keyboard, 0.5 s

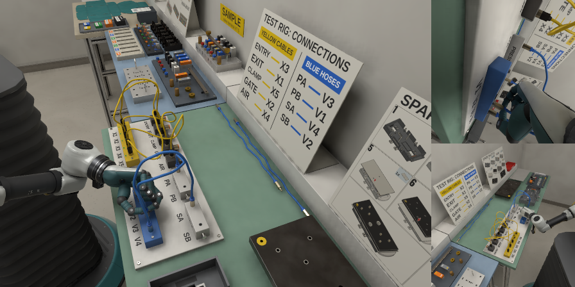R -158 565 426, 43 28 -86, 89 1 45, 0, tips 18 37 105, 19 56 107, 7 45 63, -10 43 56, -22 41 51. Base. Camera 1480, 0 64 77, 100 0 0

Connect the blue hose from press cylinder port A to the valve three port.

> a2 f9 s2 l1
